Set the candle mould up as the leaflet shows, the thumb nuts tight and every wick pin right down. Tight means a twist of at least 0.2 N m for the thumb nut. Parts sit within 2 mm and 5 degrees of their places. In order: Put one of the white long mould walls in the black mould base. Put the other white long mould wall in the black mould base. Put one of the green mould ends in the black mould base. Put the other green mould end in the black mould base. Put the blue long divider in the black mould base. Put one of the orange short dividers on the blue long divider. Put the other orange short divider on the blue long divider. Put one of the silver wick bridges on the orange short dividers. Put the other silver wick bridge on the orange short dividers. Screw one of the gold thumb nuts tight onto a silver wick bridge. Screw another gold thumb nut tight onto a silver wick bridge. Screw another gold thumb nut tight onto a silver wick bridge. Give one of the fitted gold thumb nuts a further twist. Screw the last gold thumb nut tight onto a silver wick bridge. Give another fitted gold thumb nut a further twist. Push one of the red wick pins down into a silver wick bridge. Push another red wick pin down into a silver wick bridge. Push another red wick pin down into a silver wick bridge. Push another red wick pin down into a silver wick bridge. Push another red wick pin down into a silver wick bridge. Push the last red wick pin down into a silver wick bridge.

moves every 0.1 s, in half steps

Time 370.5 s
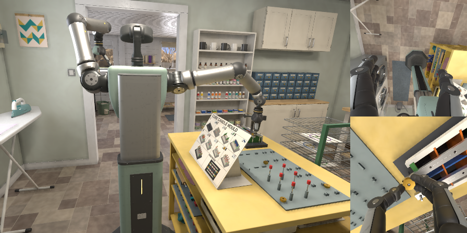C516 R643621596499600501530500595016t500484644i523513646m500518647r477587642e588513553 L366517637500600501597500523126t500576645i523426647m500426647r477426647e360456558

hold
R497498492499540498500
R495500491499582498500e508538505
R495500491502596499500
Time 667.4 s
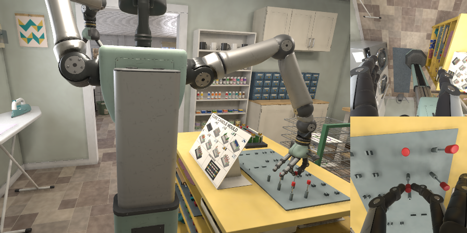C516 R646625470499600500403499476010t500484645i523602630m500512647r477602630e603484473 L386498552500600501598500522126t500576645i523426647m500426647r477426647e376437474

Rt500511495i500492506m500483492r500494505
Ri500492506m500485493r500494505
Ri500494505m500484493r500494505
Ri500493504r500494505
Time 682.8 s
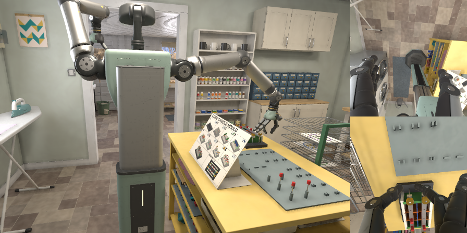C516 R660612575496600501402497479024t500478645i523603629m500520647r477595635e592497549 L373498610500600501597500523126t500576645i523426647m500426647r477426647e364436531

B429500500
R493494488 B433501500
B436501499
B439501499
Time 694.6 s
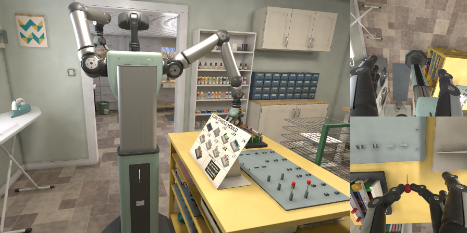C516 R600609581499600500403499474008t500484644i523578645m500510646r477577645e570467590 L359499662500600501597500524126t500576645i523426647m500426647r477426647e354437586

hold
hold
hold
R511492513
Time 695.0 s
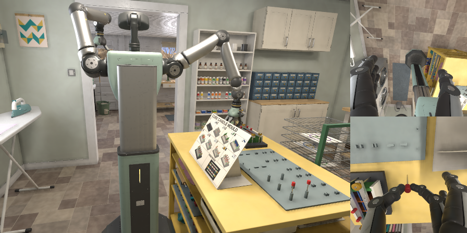C516 R601609581499600500403499474008t500484644i523578645m500510646r477577645e570467590 L360499662500600501597500524126t500576645i523426647m500426647r477426647e355436586

R525486533
R541482555500502500500
R556478571
R563474579500502500500
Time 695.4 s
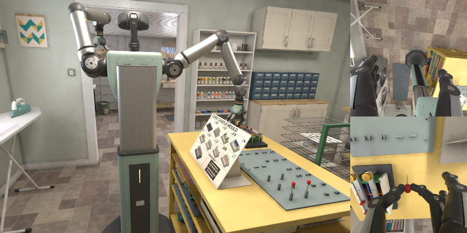C516 R609606592499600500403499475008t500484644i523578645m500510646r477577645e570467593 L359499662500600501597500524126t500576645i523426647m500426647r477426647e355437587

R569472585500502500500
R568472586500502500500
R563474579500502500500
R555478569501502497500
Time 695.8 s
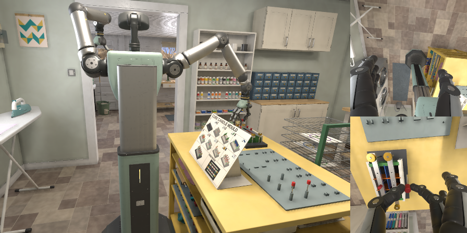C516 R624600611499600500403499477008t500484644i523578645m500510646r477577645e571470598 L360499662500600501597500524126t500576645i523426647m500426647r477426647e354436586

R545484560501502497500
R537494548502502499500
R532504541
R522516526
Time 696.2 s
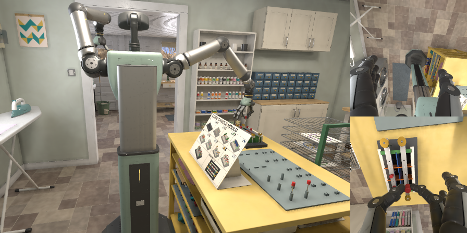C516 R633599623499600501402499478008t500484644i523578645m500510646r477577645e574476602 L360499662500600501597500524126t500576645i523426647m500426647r477426647e354436586

R510522511
R503514501
R499504498
hold
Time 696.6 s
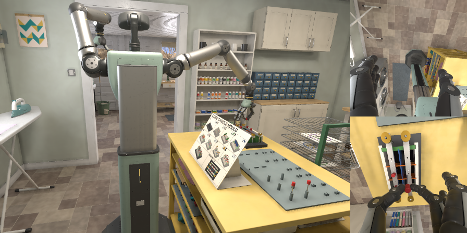C516 R635602624499600501402499478008t500484644i523578645m500510646r477577645e575480603 L360499662500600501597500524126t500576645i523426647m500426647r477426647e354436586

L497500497
hold
hold
hold
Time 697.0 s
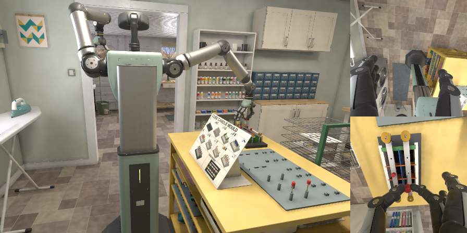C516 R635602625499600501402500478008t500484644i523578645m500510646r477577645e575480603 L360499662500600501597500524126t500576645i523426647m500426647r477426647e354437586

hold
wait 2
R497496499
R499494498
hold
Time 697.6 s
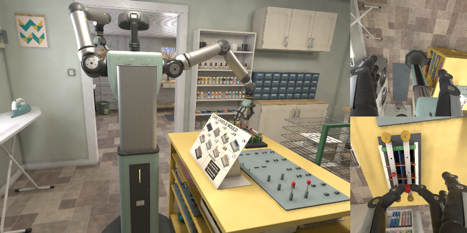C516 R635602625499600501402500478008t500484644i523578645m500510646r477577645e575480603 L360499662500600501597500524126t500576645i523426647m500426647r477426647e354437586

hold
hold
R494504496
R490508495
R492506495
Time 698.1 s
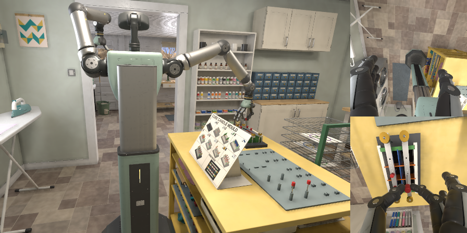C516 R634603624499600501402499478008t500484644i523578645m500510646r477577645e575480603 L360499662500600501597500524126t500576645i523426647m500426647r477426647e354437586

hold
hold
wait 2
R501500497501500504500
R502504495503500508500
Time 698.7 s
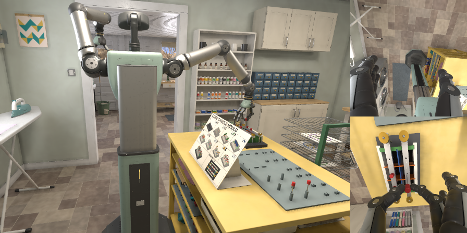C516 R634603624498600501402499478008t500484644i523578645m500510646r477577645e575481603 L360499662500600501597500524126t500576645i523426647m500426647r477426647e354437586

R502508495502500506500
R501510496
R499510498
R497510499
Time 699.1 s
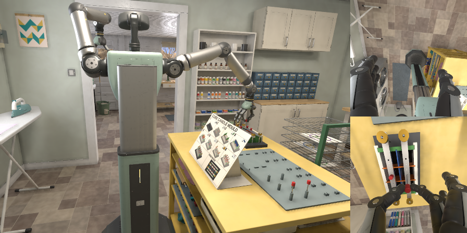C516 R635606624496600502402496478008t500484644i523578645m500510646r477577645e577483602 L360499662500600501597500524126t500576645i523426647m500426647r477426647e354437586

hold
hold
hold
hold
hold
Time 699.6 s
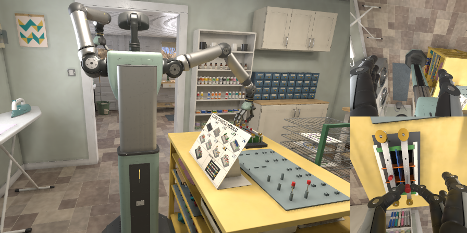C516 R635607624496600502402496478008t500484644i523578645m500510646r477577645e577484603 L360499662500600501597500524126t500576645i523426647m500426647r477426647e354437586

R499520496501500502500
R497542497
R497556499
R499554498
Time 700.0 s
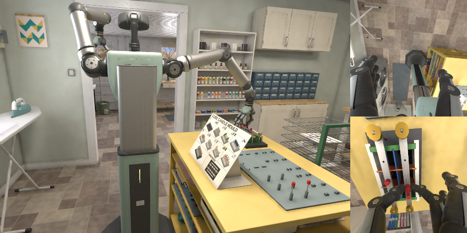C516 R634616624495600502403495478008t500484644i523578645m500510646r477577645e579490603 L360499662500600501597500524126t500576645i523426647m500426647r477426647e354437586

R499544496
R497528497
R497518497
R497512499
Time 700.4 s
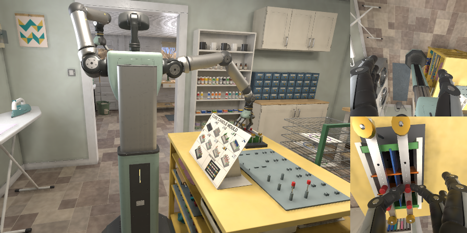C516 R635623624495600502402495478008t500484644i523578645m500510646r477577645e580497604 L360499662500600501597500524126t500576645i523426647m500426647r477426647e354437586

R497506499
hold
hold
Rt500507498m500489495
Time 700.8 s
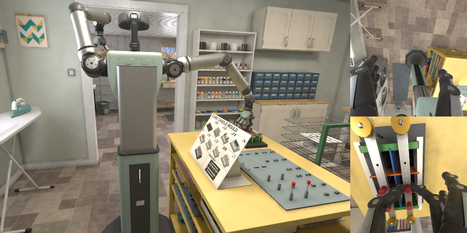C516 R635623624495600502402495478008t500484644i523578645m500510646r477577645e580497604 L360499662500600501597500524126t500576645i523426647m500426647r477426647e354437586

Rt500502499m500496498
Rt500499500m500501500
hold
Rt500499500m500501500
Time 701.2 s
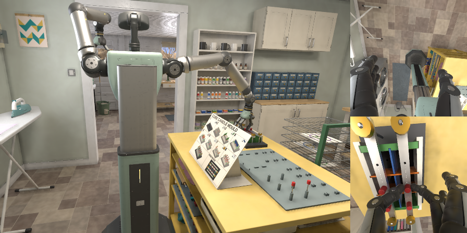C516 R634623624495600502402495478012t500482645i523578645m500511647r477577645e580497604 L360499662500600501597500524126t500576645i523426647m500426647r477426647e354437586

Rm500501500
Rt500497500i500502499m500503500r500502499
Rt500494500i500509496m500508500r500509495
Rt500493500i500514493r500514492
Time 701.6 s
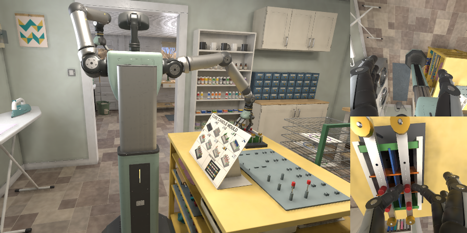C516 R634623624495600502403495478019t500479645i523583643m500516647r477582643e580497604 L360499662500600501597500524126t500576645i523426647m500426647r477426647e354437586

Ri500517490r500516490
Rt500498500i500514490r500513491
Rt500501500i500511491r500510493
R499496496t500503500i500507494r500507495
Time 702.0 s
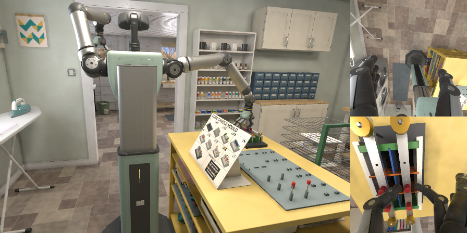C516 R634623624495600502403495478026t500476645i523599632m500520647r477597633e580497604 L360499662500600501597500524126t500576645i523426647m500426647r477426647e354437586

R499482496i500505496r500505496
R499468498r500504497
R499456498
R497452497
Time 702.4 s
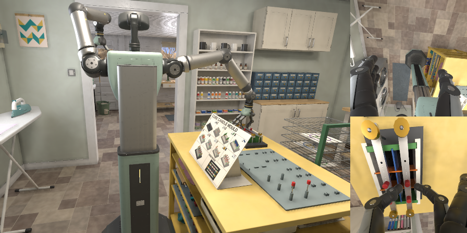C516 R634617624495600502402496478024t500478645i523603629m500520647r477602629e579493604 L360499662500600501597500524126t500576645i523426647m500426647r477426647e354437586

R499460496
R499472496
R499486498
hold
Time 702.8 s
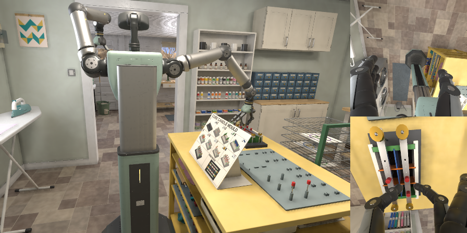C516 R634612624495600502403495478024t500478645i523603629m500520647r477602629e578488603 L360499662500600501597500524126t500576645i523426647m500426647r477426647e354437586

hold
hold
hold
B496500500
B489500500
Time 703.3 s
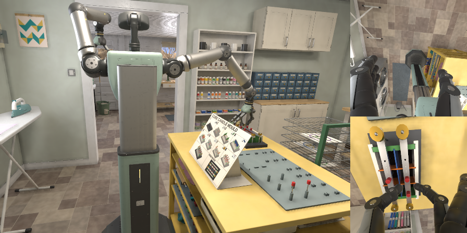C516 R634612624495600502403495478024t500478645i523603629m500520647r477602629e578488602 L360499662500600501597500524126t500576645i523426647m500426647r477426647e354437586

B480501500
R501496491500500500500 B472501499
B463501499
B456500501
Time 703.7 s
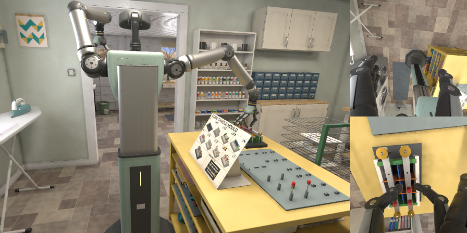C516 R638612613495600501402495479024t500478645i523603629m500520647r477602629e581487591 L363499653500600500597500524126t500576645i523426647m500426647r477426647e356436574

B449501501
B444502499
R491492486 B440502498
B436502498
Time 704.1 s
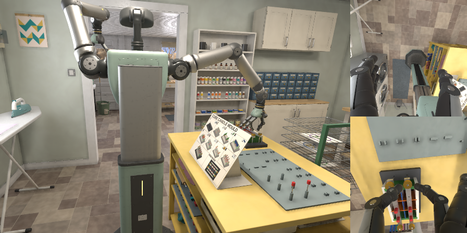C516 R642611588495600502402496479024t500478645i523603629m500520647r477602629e585485567 L367498627500600501597499524126t500576645i523426647m500426647r477426647e359436548

B433502499
B432501499
B430501499
B429502498
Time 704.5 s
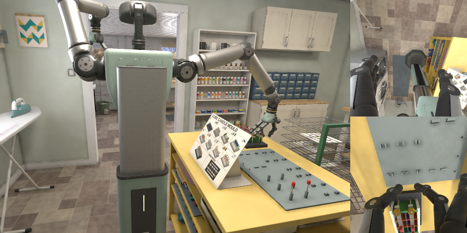C516 R650612560495600501402495479024t500478645i523603629m500520647r477602629e592486538 L375499600500600500597500523126t500576645i523426647m500426647r477426647e366436520

B429502499
B431502499
B433502499
B434501500
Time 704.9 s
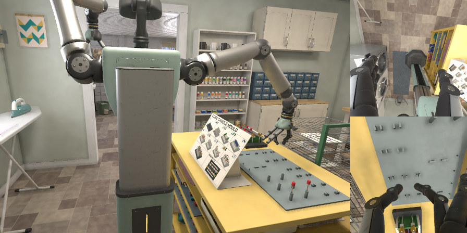C516 R657612528494600502402495479024t500478645i523603629m500520647r477602629e598485508 L383497569500600501597500523126t500576645i523426647m500426647r477426647e372437492

B441501499
B448502499
B454502499
B460502499
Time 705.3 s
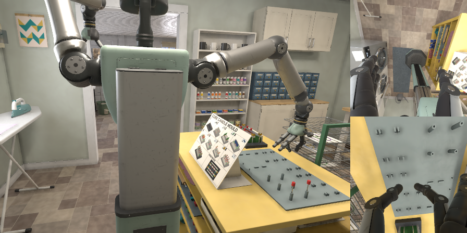C516 R661611505495600502402496479024t500478645i523603629m500520647r477602629e603483485 L386499547500600501597499523126t500576645i523426647m500426647r477426647e377437470

B468501499
B475500499
B482500500
B490500500
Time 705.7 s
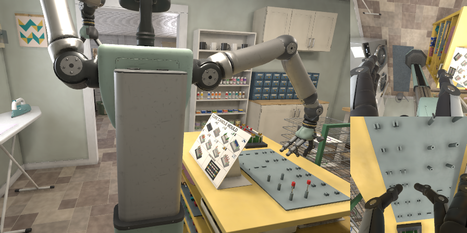C516 R664612493495600502402495480024t500478645i523603629m500520647r477602629e605484473 L390498535500600501597500523126t500576645i523426647m500426647r477426647e380437459

hold
hold
hold
R497500497
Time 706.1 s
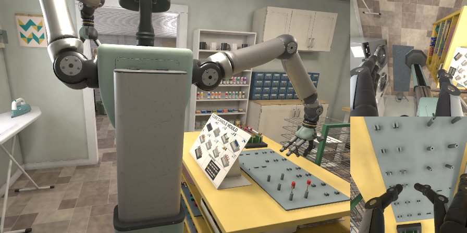C516 R664611494495600501402495480024t500478645i523603629m500520647r477602629e606484472 L389499536500600501597499523126t500576645i523426647m500426647r477426647e380437458

hold
hold
hold
hold
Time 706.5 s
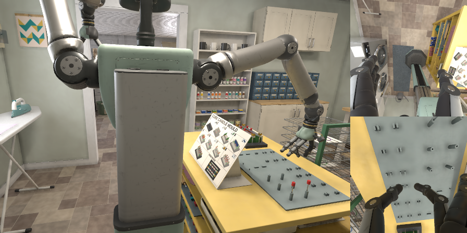C516 R664612493495600502402495480024t500478645i523603629m500520647r477602629e606484472 L390498535500600501597500523126t500576645i523426647m500426647r477426647e380437458

hold
hold
R489500474t500499500m500502500 L498502494
R482500449
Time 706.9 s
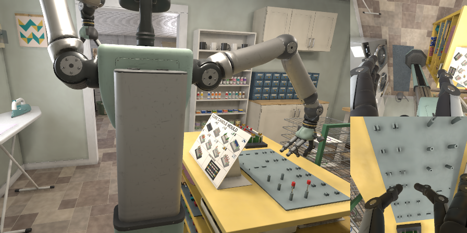C516 R663612492495600501402495480024t500478645i523603629m500520647r477602629e605483472 L390499536500600501597500523126t500576645i523426647m500426647r477426647e380437458

R474500422501498497500
R467502403501498496500 L496500495
R462502390499498496500
R463502388499496496500
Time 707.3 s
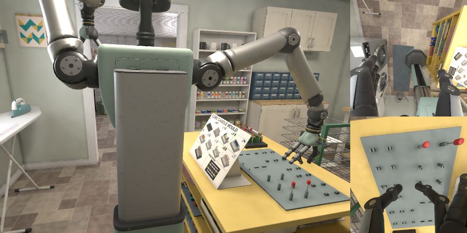C516 R657612472497600501402497478027t500477645i523603629m500522647r477602629e604477467 L390499535500600501597500523126t500576645i523426647m500426647r477426647e379437458

R466504395
R469504409499498498500
R477502432
R484502457499500498500
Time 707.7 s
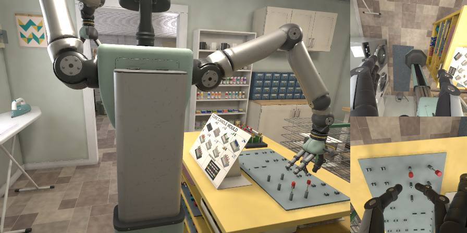C516 R651613454499600501403499476027t500477645i523603629m500522647r477602629e603475462 L390499535500600501597500523126t500576645i523426647m500426647r477426647e380437458

R490500478
R493500492
hold
hold
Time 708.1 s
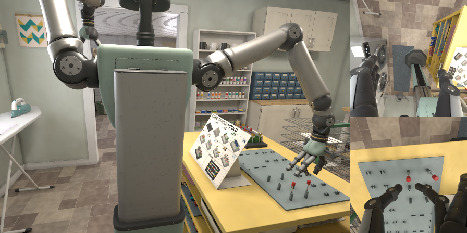C516 R650613451500600501403500476027t500477645i523603629m500522647r477602629e603475462 L390499535500600501597500523126t500576645i523426647m500426647r477426647e380437458

hold
hold
hold
R497502497
R497504497
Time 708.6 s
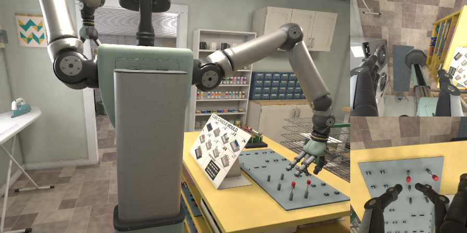C516 R650613451500600500403500476027t500477645i523603629m500522647r477602629e603475462 L390499535500600501597500523126t500576645i523426647m500426647r477426647e380437458

hold
hold
hold
R497516499
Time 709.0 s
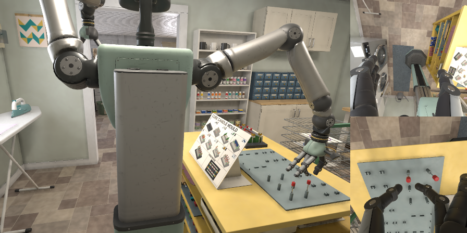C516 R650614451500600500403500477027t500477645i523603629m500522647r477602629e603475462 L390499535500600501597500523126t500576645i523426647m500426647r477426647e380437458

R497534499
R497544499501500502500
R497544499
R497534499
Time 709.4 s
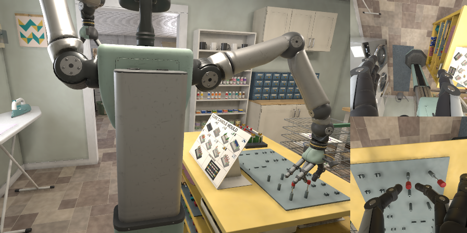C516 R650623452498600501403499476027t500477645i523603629m500522647r477602629e606482463 L390499535500600501597500523126t500576645i523426647m500426647r477426647e380437458

R497522499
R495510498
hold
hold
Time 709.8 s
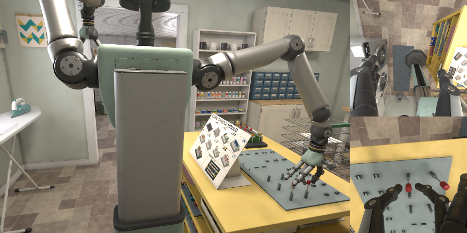C516 R650625452499600501403499476027t500477645i523603629m500522647r477602629e607485463 L390499535500600501597500523126t500576645i523426647m500426647r477426647e380437458

hold
R499502496t500501500m500498500
Rt500504500m500495500
R497500497m500495500
Rt500504500m500495500
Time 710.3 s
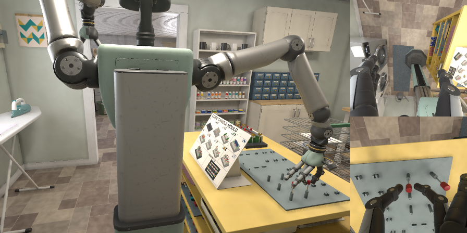C516 R650625452499600501403499476021t500479645i523603629m500518647r477602629e607485463 L390499535500600501597500523126t500576645i523426647m500426647r477426647e380437458

Rt500504500m500495500
Rt500504500m500495500
Rt500504500m500495500
Rt500504500m500495500
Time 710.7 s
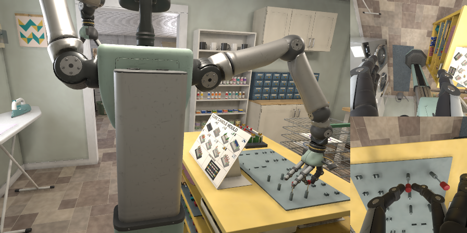C516 R650625452499600501403499476012t500483645i523603629m500513647r477602629e607485463 L390499535500600501597500523126t500576645i523426647m500426647r477426647e380437458

Rt500501500m500498499
Rt500503499i500498502m500493497r500499501
Rt500507497i500494505m500488494r500496503
Rt500509496m500485493r500493506
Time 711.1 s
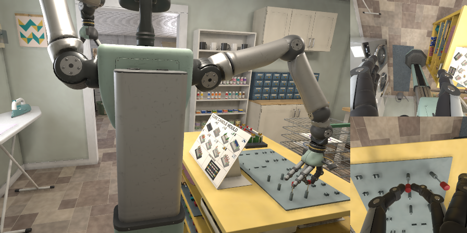C516 R650625452499600501403499476009t500484645i523600632m500511646r477600632e607485463 L390499535500600501597500523126t500576645i523426647m500426647r477426647e380437458

Ri500494505m500486494
Rt500509496i500494505m500486494r500494505
R497498497i500494505m500485494r500494505
R497484497t500509497i500493505r500494505
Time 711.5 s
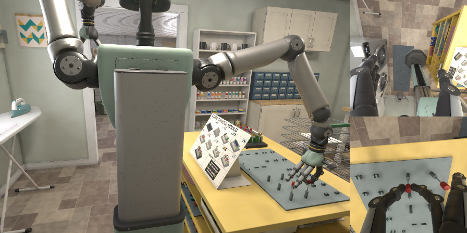C516 R650624452499600501403499476008t500485644i523593637m500511646r477593637e607485463 L390499535500600501597500523126t500576645i523426647m500426647r477426647e380437458

R497466497
R497446497r500497502
R497436497t500510496i500496502
R496440495
